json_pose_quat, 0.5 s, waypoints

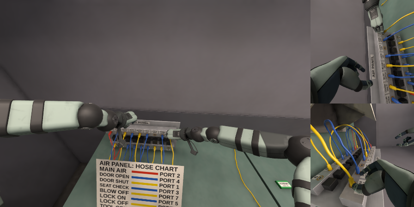R 555 -40 1057, 55 12 -83, -6 99 10, 16, tips 13 19 104, 12 60 105, 6 36 62, -8 34 55. L 497 180 1202, 35 32 -88, -77 63 -8, 17, tips 12 -19 105, 13 -60 105, 5 -36 62, -8 -34 55. Base. Camera 143 9 1595, 81 9 -58, 11 -99 0
{"right": {"position": [0.555, -0.040, 1.057], "rotation": [0.290, -0.014, 0.955, 0.057], "gripper": 0.016, "thumb": [0.013, 0.019, 0.104], "index": [0.012, 0.060, 0.105], "middle": [0.006, 0.036, 0.062], "ring": [-0.008, 0.034, 0.055]}, "left": {"position": [0.497, 0.180, 1.202], "rotation": [0.235, -0.423, 0.872, 0.071], "gripper": 0.017, "thumb": [0.012, -0.019, 0.105], "index": [0.013, -0.060, 0.105], "middle": [0.005, -0.036, 0.062], "ring": [-0.008, -0.034, 0.055]}, "base": [0.000, 0.000, 0.000]}

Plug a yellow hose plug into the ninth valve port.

{"right": {"position": [0.529, -0.130, 1.070], "rotation": [0.200, 0.079, 0.976, 0.036], "gripper": 0.017, "thumb": [0.012, 0.019, 0.104], "middle": [0.005, 0.036, 0.062], "ring": [-0.008, 0.034, 0.054]}, "left": {"position": [0.497, 0.179, 1.202], "thumb": [0.012, -0.018, 0.105], "middle": [0.005, -0.036, 0.063], "ring": [-0.008, -0.034, 0.054]}}
